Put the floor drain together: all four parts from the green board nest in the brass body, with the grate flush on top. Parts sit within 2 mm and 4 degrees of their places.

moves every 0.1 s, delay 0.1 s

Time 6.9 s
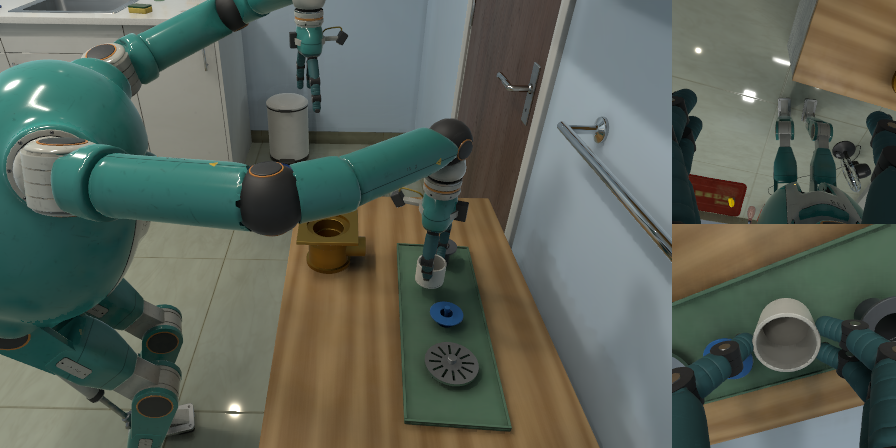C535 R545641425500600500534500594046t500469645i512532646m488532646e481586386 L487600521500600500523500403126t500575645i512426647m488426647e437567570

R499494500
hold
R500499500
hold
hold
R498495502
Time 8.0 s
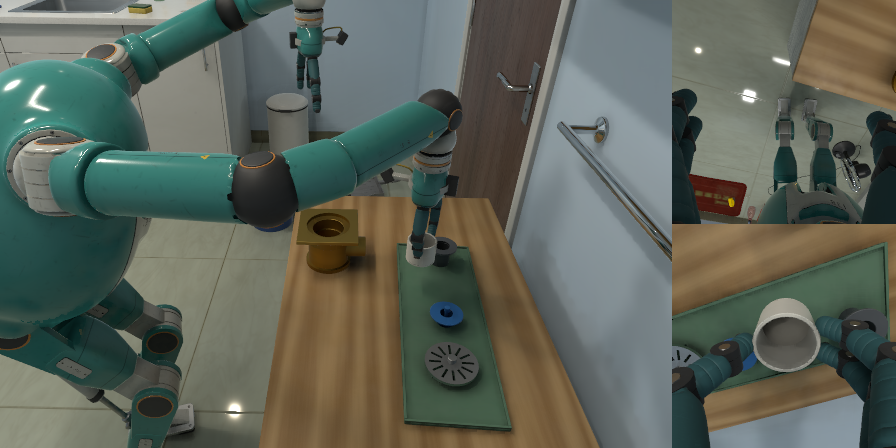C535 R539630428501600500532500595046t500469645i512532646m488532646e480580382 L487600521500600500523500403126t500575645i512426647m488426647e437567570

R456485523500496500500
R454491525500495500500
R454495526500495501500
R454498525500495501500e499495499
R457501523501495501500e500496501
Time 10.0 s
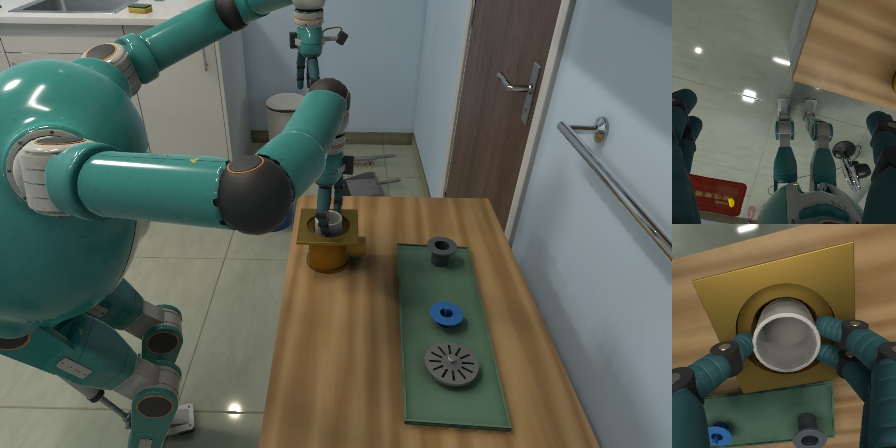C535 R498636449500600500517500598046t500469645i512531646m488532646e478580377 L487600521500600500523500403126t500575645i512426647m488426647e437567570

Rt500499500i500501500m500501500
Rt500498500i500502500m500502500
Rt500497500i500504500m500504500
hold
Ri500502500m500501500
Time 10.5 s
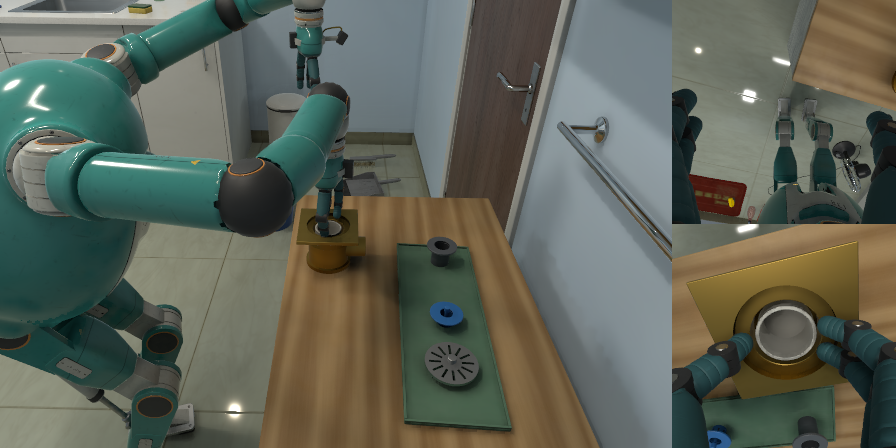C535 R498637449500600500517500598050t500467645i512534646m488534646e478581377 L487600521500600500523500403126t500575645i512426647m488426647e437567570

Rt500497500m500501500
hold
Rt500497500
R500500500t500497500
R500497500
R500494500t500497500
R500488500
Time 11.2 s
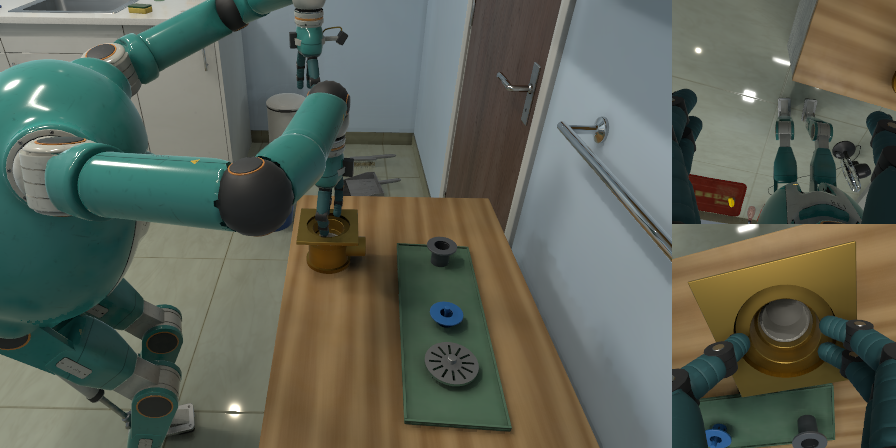C535 R498636449500600500517500598054t500464645i512535646m488535646e478580377 L487600521500600500523500403126t500575645i512426647m488426647e437567570

R500485500t500499500
R500486500t500501500
R500491500t500501500
R500496500
hold
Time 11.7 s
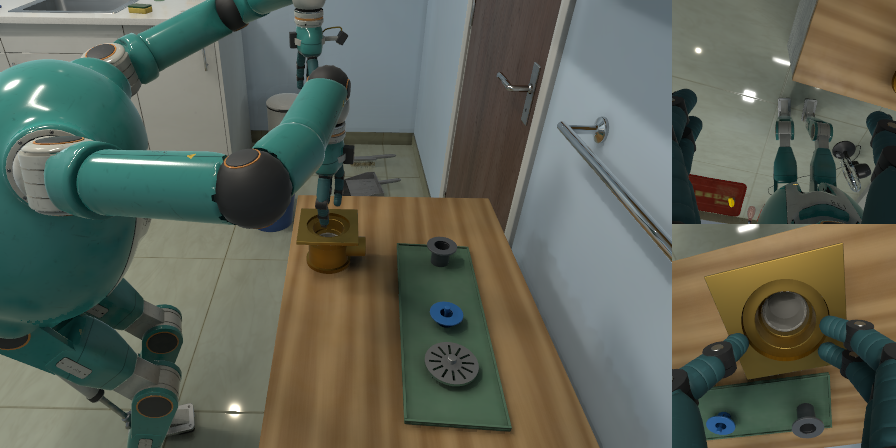C535 R498630449500600500517500598055t500463645i512535646m488535646e478578378 L487600521500600500523500403126t500575645i512426647m488426647e437567570

hold
R506500500t500499500i500501500m500501500
R514500499t500497500i500503500m500503500
R526500497
R537500496t500496500i500504500m500504500e504500510
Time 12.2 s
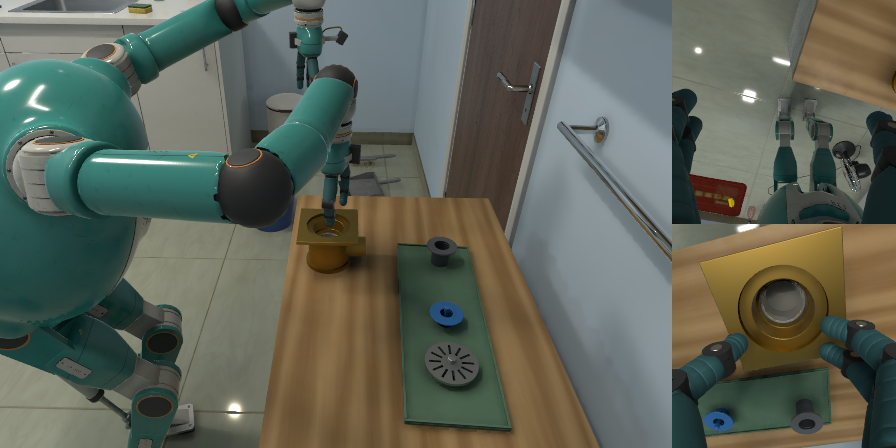C535 R503630449500600500517500598057t500462645i512536646m488536646e478578378 L487599521500600500523500403126t500575645i512426647m488426647e437567570

R546500496e505500514
R550500496t500496500i500504500m500504500e508502521
R552500496i500504500m500504500e508503525
R550502496t500496500i500504500m500504500
R540512497
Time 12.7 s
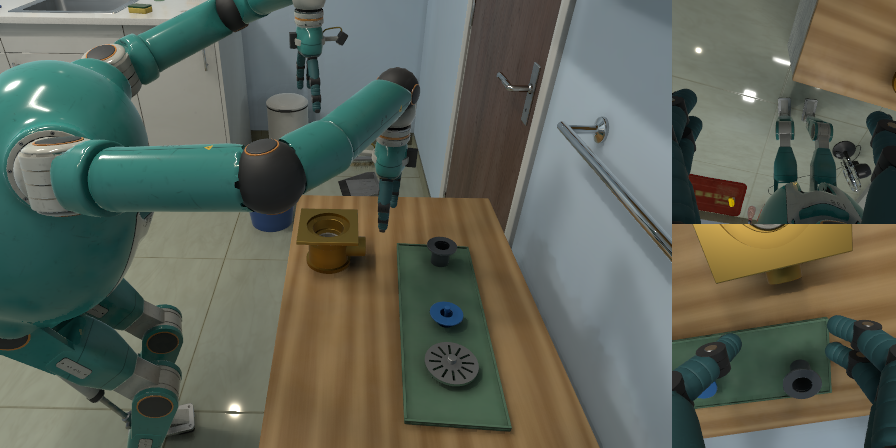C535 R531630447499600500517500598068t500457645i512542646m488542646e482579391 L487599521500600500523500403126t500575645i512426647m488426647e437566570

R527524497
R515523498
R505516500
R501509500
hold
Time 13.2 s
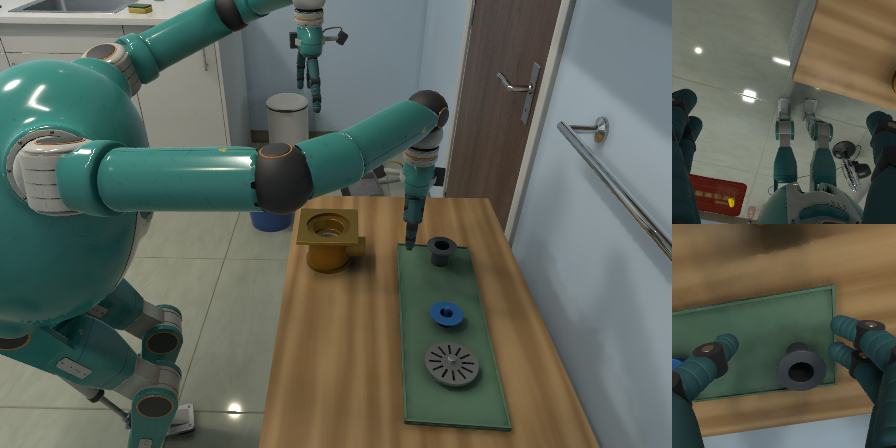C535 R539639446500600500517500598071t500455645i512543646m488543646e484585396 L487600520500600500523500403126t500575645i512426647m488426647e437567570

hold
hold
R504501500
R509502501
R517504502
R524505502
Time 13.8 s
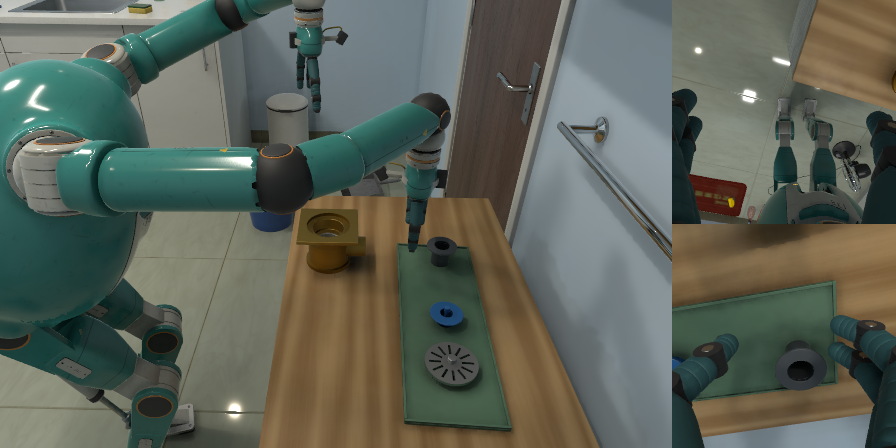C535 R540640446500600500517500598071t500455645i512543646m488543646e484585398 L487599520500600500523500403126t500575645i512426647m488426647e437567570

R526505502
R525505502
R520505502
R513503501
R507501499
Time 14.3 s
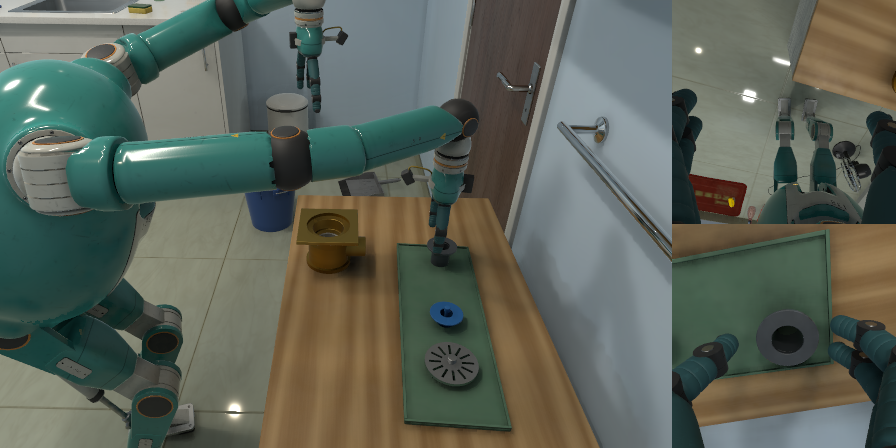C535 R553643447499600501517500598071t500455645i512543646m488543646e484587419 L487600521500600500523500403126t500575645i512426647m488426647e437567570

R503500499
hold
hold
hold
hold
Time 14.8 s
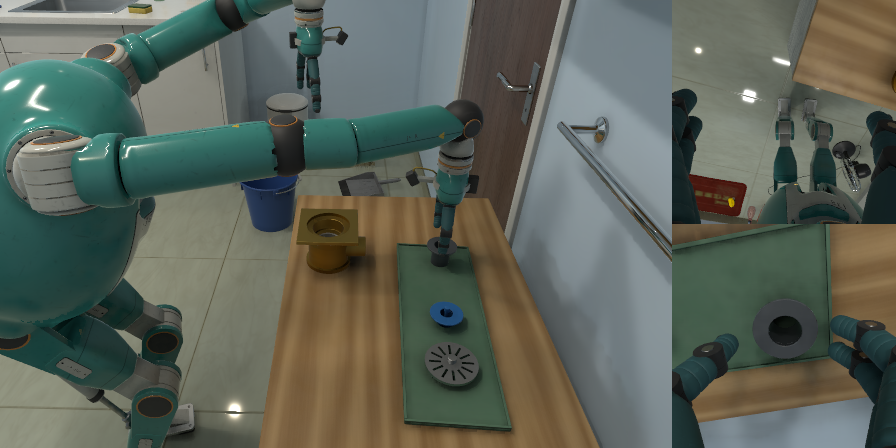C535 R555643447500600500517500598071t500455645i512543646m488543646e482587427 L487600521500600500523500403126t500575645i512426647m488426647e437567570

R500505500t500501500i500499500m500499500
R501511500
R501514500t500504500i500497500m500497500
R501512500500500500500t500502500i500498500m500498500e500506496
R500507500t500504500i500497500m500497500
Rt500500501i500499500m500499500
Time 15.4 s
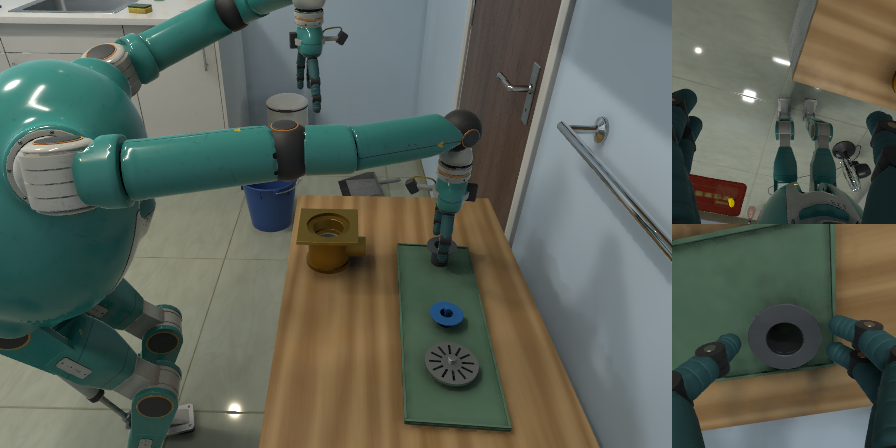C535 R555648447500600500517500598067t500458645i512541646m488541646e483590427 L487600521500600500523500403126t500575645i512426647m488426647e437567570

R500500500
Rt500505500i500495500m500495500
Rt500505499
Ri500495500m500495500
Rt500505500i500495500m500495500
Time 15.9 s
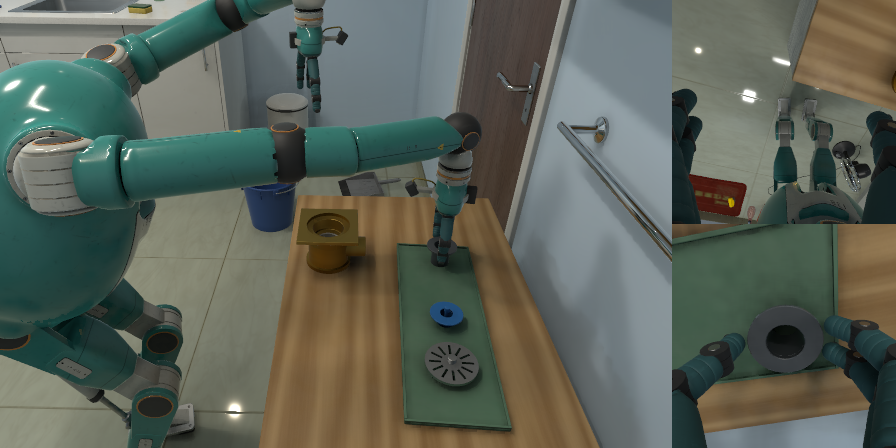C535 R555648447500600500517500598057t500462645i512537646m488537646e483590427 L487599521500600500523500403126t500575645i512426647m488426647e437567570

Rt500505500i500495500m500495500
Rt500500501i500495500m500499500
Rt500502500i500499500m500498500
Rt500505499i500498499m500497499
R500498500i500498500
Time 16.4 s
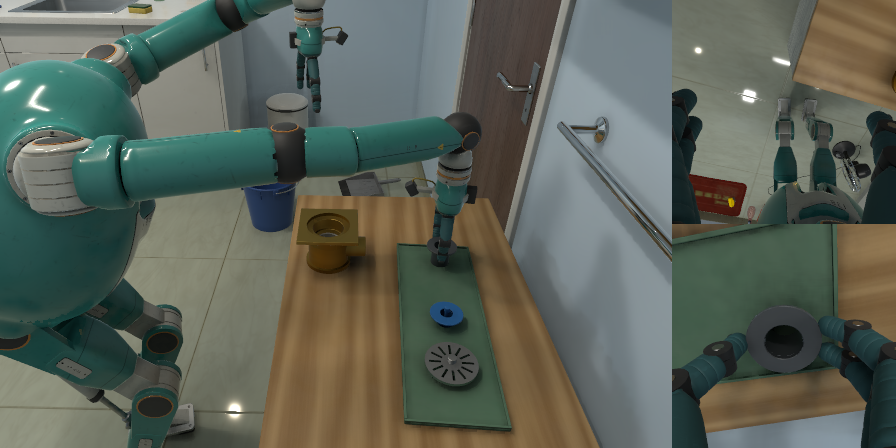C535 R555648447500600500517500598054t500464646i512534647m488535647e483590427 L487600521500600500523500403126t500575645i512426647m488426647e437567570

R500495500i500497500m500496500
R499490501m500496500e502496490
R495485501e505494472
R490481500i500496499e505492461
R485481500e503491460
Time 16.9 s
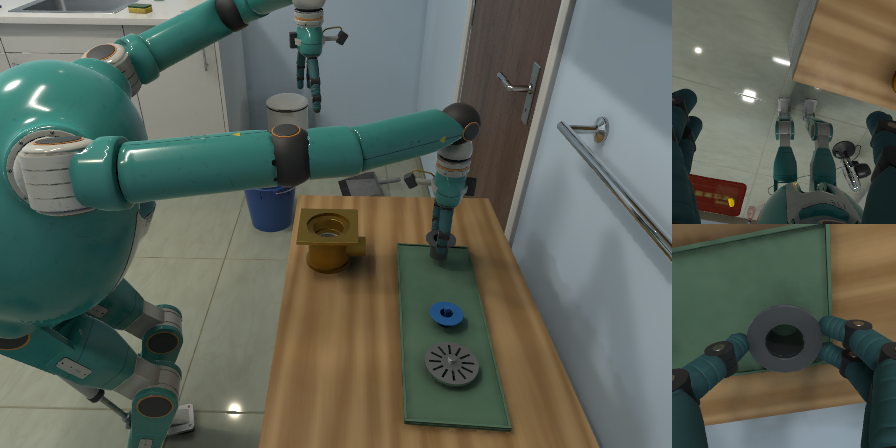C535 R553643447500600500517500598053t500465645i512534647m488535647e484589421 L487599521500600500523500403126t500575645i512426647m488426647e437567570

R484485501
R489490500
R494494501
R497498501
R499500500
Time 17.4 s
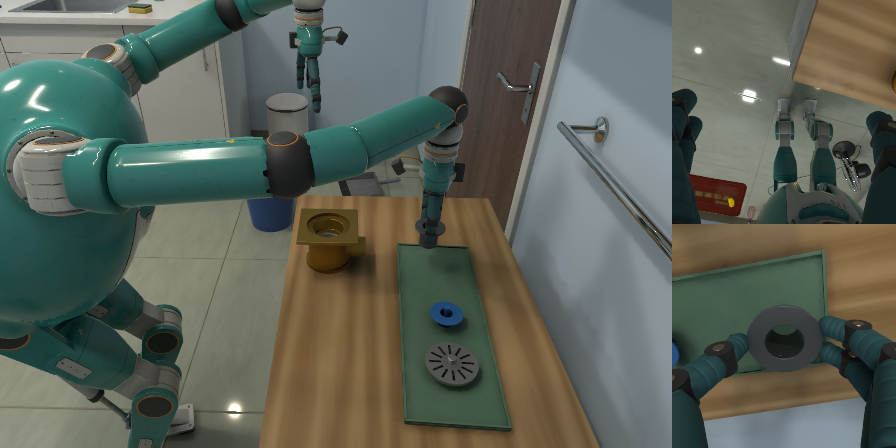C535 R548637448500600500517500598053t500464645i512534646m488534647e485585407 L487600521500600500523500403126t500575645i512426647m488426647e437567570

hold
hold
R499495500
R495488501
R486480501
R475476502
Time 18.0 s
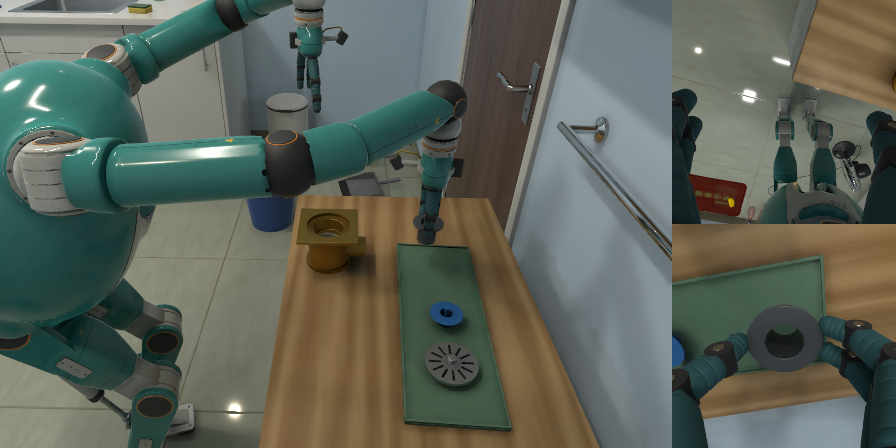C535 R545633448500600500517500598053t500464645i512534646m488534647e484583404 L487600521500600500523500403126t500575645i512426647m488426647e437567570

R465475502
R458478502
R453485503e493490470
R450491503
R449496503
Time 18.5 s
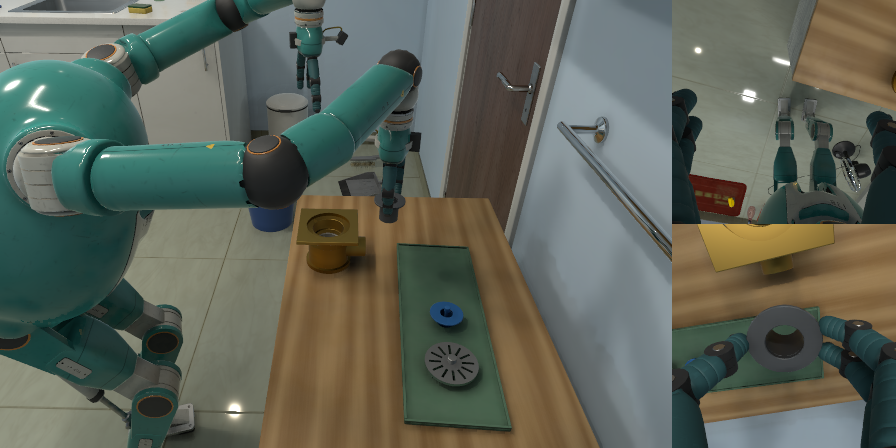C535 R525623449501600500517500598053t500464645i512534646m488534647e482579390 L487600521500600500523500403126t500575645i512426647m488426647e437567570

R450499502
R455502502
R462505502
R474509501
R487509500
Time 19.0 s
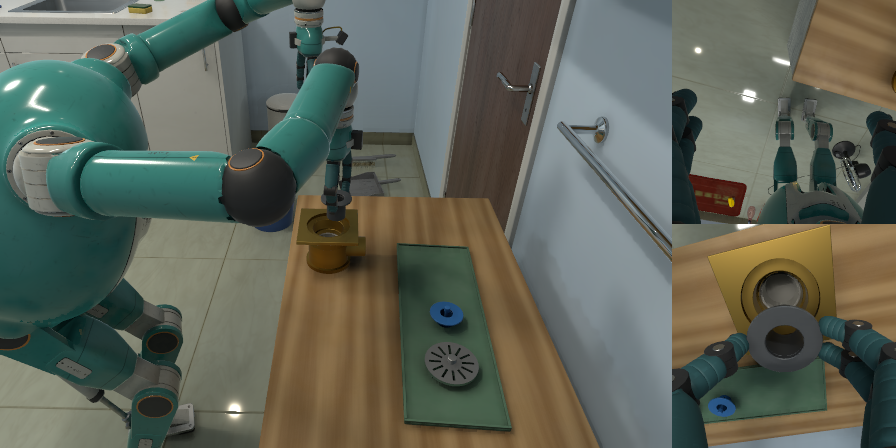C535 R501624450501600500517500598053t500464645i512534646m488534647e479579380 L487599521500600500523500403126t500575645i512426647m488426647e437567570

R496506501
hold
hold
hold
R499505499
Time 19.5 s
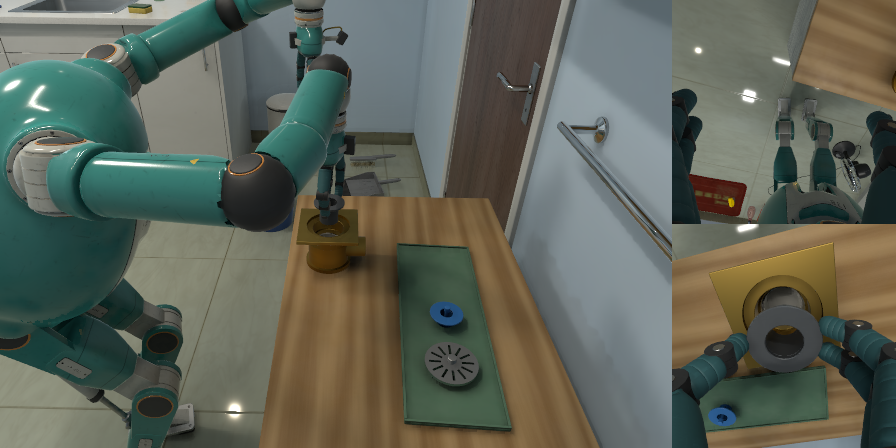C535 R499626450500600500517500598053t500464645i512534646m488534647e479580379 L487600521500600500523500403126t500575645i512426647m488426647e437567570

R499511499
R500517499
R500519500e500506498
R500518500e500504499
R500513499
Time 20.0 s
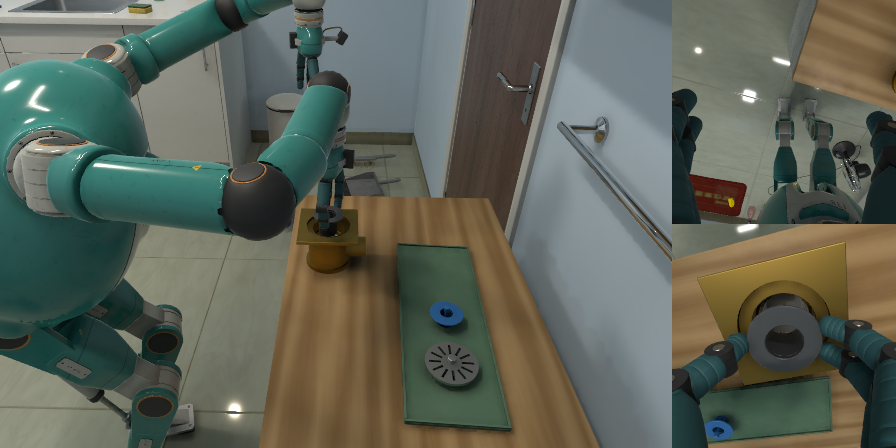C535 R499634449500600500517500598053t500464645i512534646m488534647e478583378 L487600521500600500523500403126t500575645i512426647m488426647e437567570

R499507499
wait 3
Rt500502500i500499500m500498500
Rt500499500i500499500m500499500
Rt500498500i500502500m500502500
Rt500498500i500503500m500503500
hold
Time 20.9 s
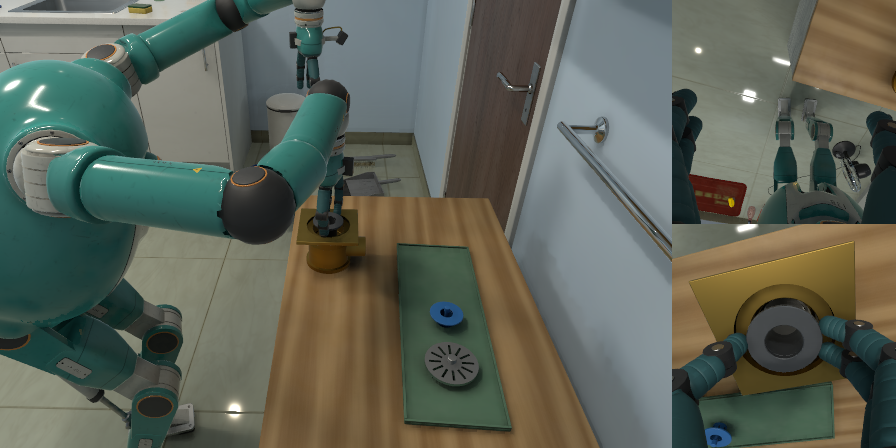C535 R498636449500600500517500598055t500463645i512535646m488535647e478583377 L487600521500600500523500403126t500575645i512426647m488426647e437567570

R500500500
R500497500t500498500
R500491500
R500487500
R500486500
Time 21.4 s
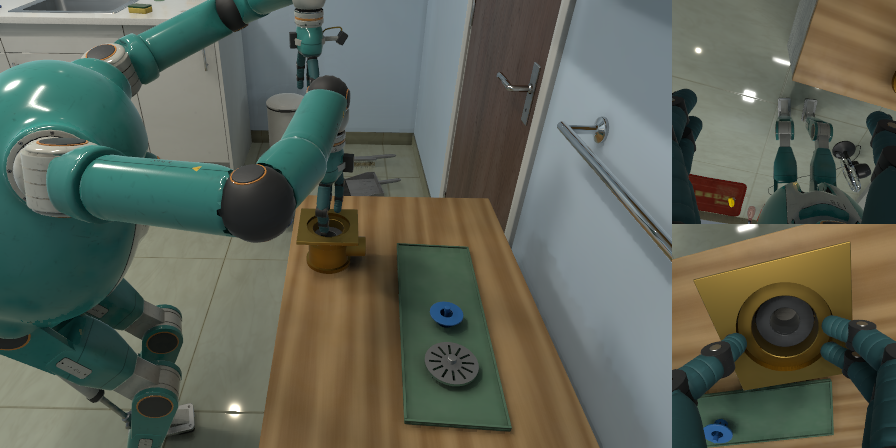C535 R498633449500600500517500598059t500461645i512537646m488537647e478582378 L487600521500600500523500403126t500575645i512426647m488426647e437567570

R500489500
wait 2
R500500500
hold
R503500498t500502500i500499500m500498500
R508500493t500505500i500497500m500496500
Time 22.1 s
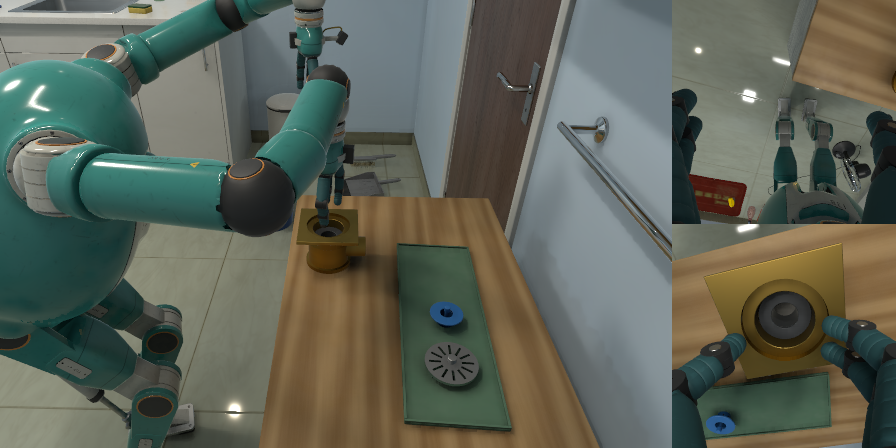C535 R498630449500600500517500598059t500461645i512537646m488537647e478581378 L487600521500600500523500403126t500575645i512426647m488426647e437567570

R516500485i500495500m500495500
R527500477t500505500i500495500m500495500
R535500470t500505500i500490500m500495500
R540501466t500505500i500495500m500495500
R542503465t500511500i500490500m500489500
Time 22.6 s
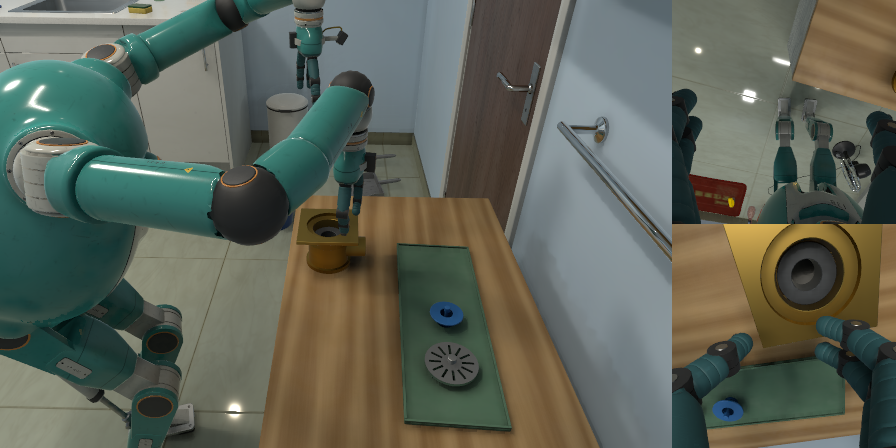C535 R510630440500600500517500598047t500467645i512531647m488532647e476582374 L487600521500600500523500403126t500575645i512426647m488426647e437567570

R542504465t500504499i500499499m500496499e498501496
R541505465t500502500i500498500m500497500
R541507466t500501500m500499500
R540511467t500505500i500496500m500496500
R540513466t500502500i500497500m500497500
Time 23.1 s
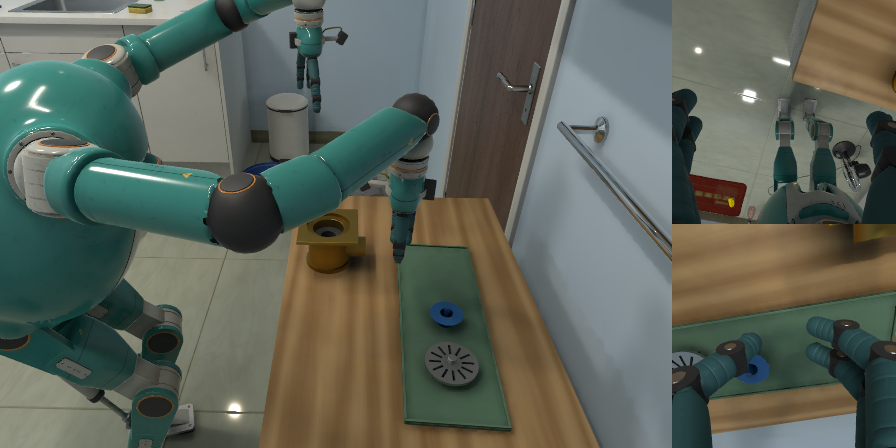C535 R532632421499600501517499598034t500474645i512525646m488525647e476583373 L487599521500600500523500403126t500575645i512426647m488426647e437567570

R537516468t500501500i500499500
R533519472t500504499i500497499m500496499
R524520481t500501500i500499500m500499500
R513519491t500504499i500497499m500497499
R505513497t500499501i500499501m500500501
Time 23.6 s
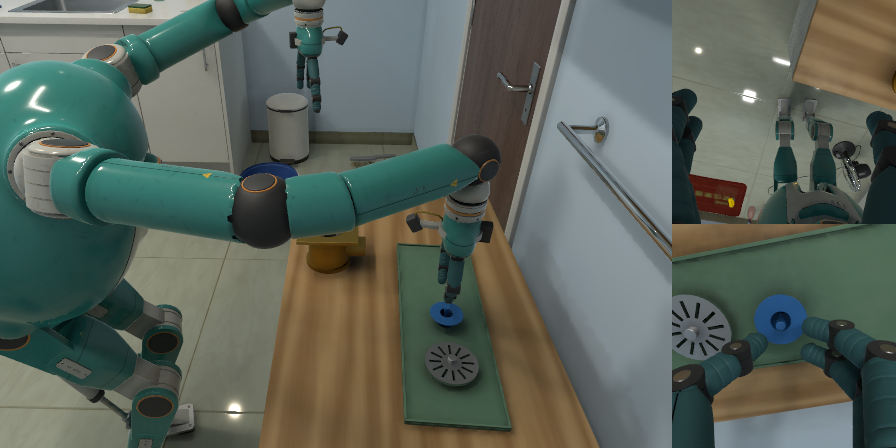C535 R551642405499600501517499598025t500479645i512521646m488520646e481589382 L487600521500600500523500403126t500575645i512426647m488426647e437567570

R501506500t500501500m500499500
Rt500499501m500501501
hold
hold
R500505500t500502499i500498499m500498499
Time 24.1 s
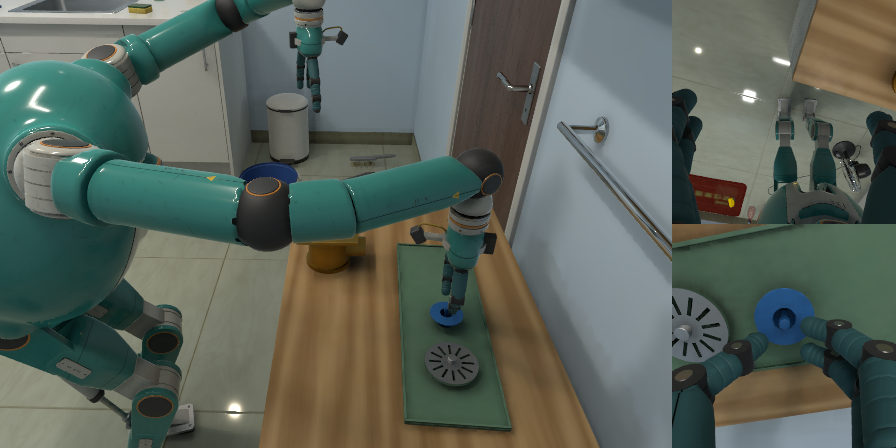C535 R552644405500600500517500598025t500479645i512521647m488521647e481590382 L487599521500600500523500403126t500575645i512426647m488426647e437567570

R500510500t500501500i500499500m500499500e500501500
R500513501t500504499i500497499m500496499
R500512501t500501500i500498500m500498500
R499508500t500502499m500498499
Rt500499500i500501500m500501500
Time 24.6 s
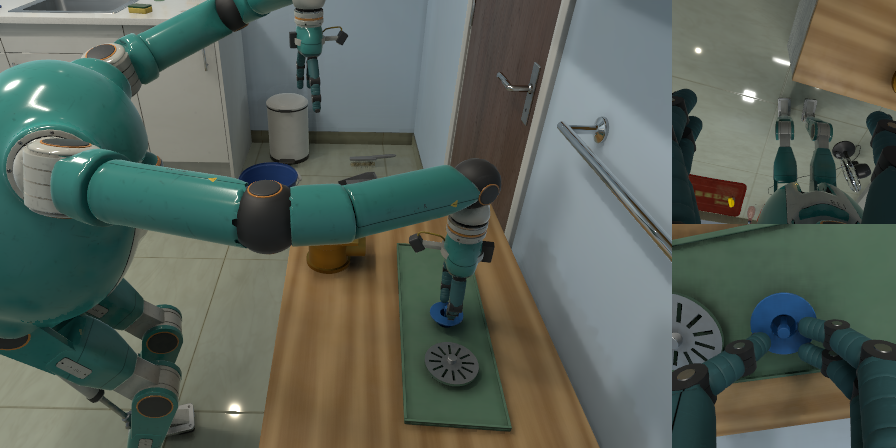C535 R552649405500600500517500598020t500481645i512518646m488518646e481591382 L487600521500600500523500403126t500575645i512426647m488426647e437567570

Rt500502500i500499500m500498500
Rt500501501i500497501
Rt500503501i500496501m500496501
Rt500504500i500495500m500496500
Rt500505500i500494499m500495500
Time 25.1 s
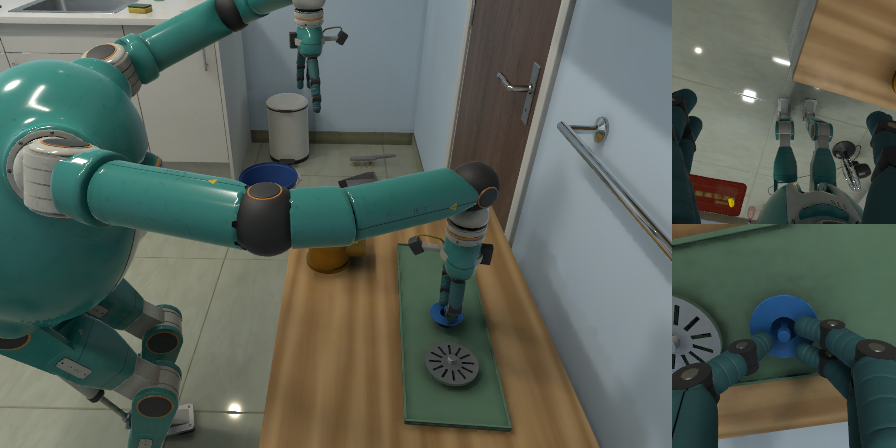C535 R552650405500600500517500598015t500483646i512516647m488516647e480591382 L487600521500600500523500403126t500575645i512426647m488426647e437567570

Rt500505500i500495500m500495500
Rt500502499i500498499m500498499
Rt500505498i500495498m500495498
Rt500501500i500498500m500499500
Rt500504499i500497499m500497499
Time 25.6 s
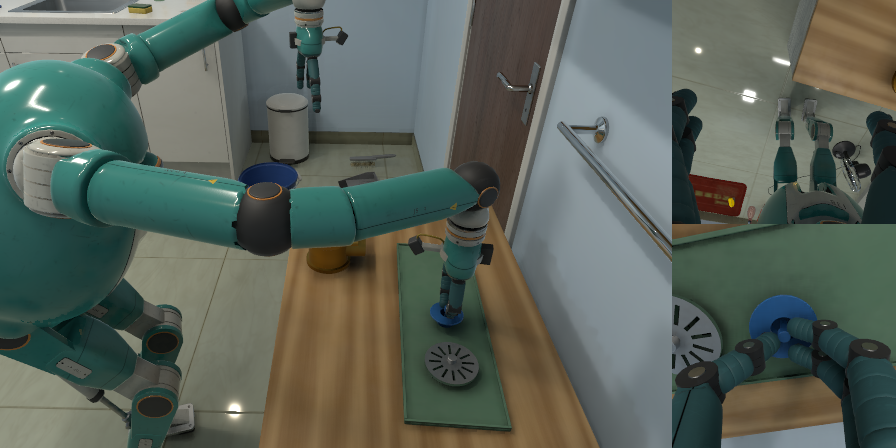C535 R552650405500600500517500598004t500489644i512510646m488510645e480591382 L487600521500600500523500403126t500575645i512426647m488426647e437567570

Rt500506498i500494498m500496499
Rt500508497m500495498
Ri500493498
Ri500493497
Rt500504498m500499500
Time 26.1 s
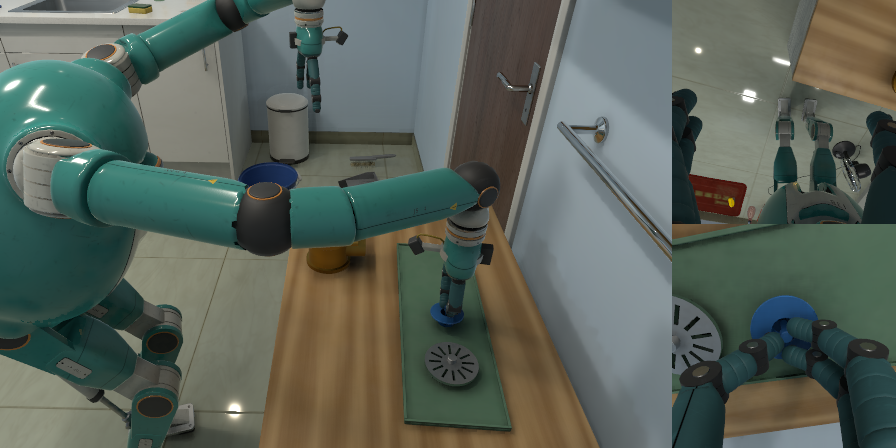C535 R552650405500600500517500598000t500492644i512510647m488505644e480591382 L487600521500600500523500403126t500575645i512426647m488426647e437567570

Rt500503499i500494498
R500498501m500501501
R500494501t500503499
R500488500t500502499i500495498
R500483500m500502500
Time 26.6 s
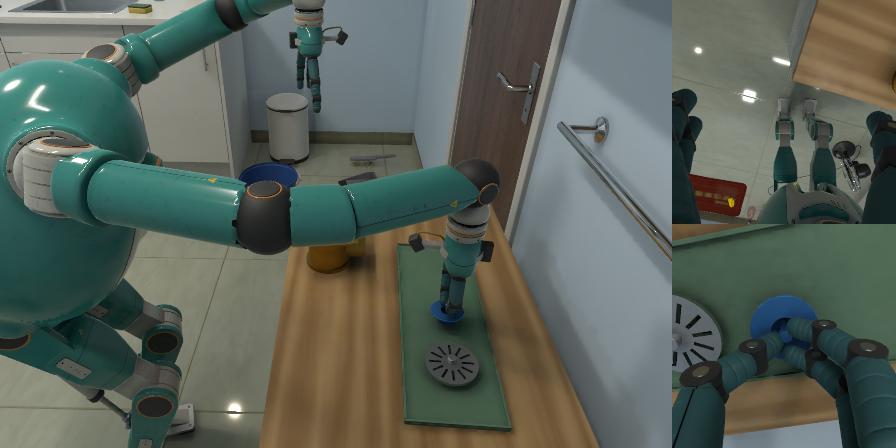C535 R552648405500600500517500598000t500491645i512510647m488505645e481591382 L487600521500600500523500403126t500575645i512426647m488426647e437567570

R500481500t500501500i500496499m500502501
R500481500t500501500
R500486500t500502499
R500492500t500502499
R500496500t500501499m500501500
